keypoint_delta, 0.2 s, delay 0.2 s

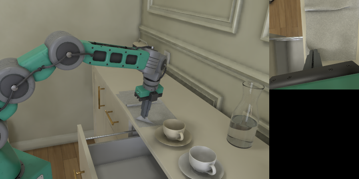R 64 512 931, -10 98 18, 87 0 50, 2. Camera 1418, 2 39 92, 100 -4 0

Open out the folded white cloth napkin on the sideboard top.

R505480517506503493514501497
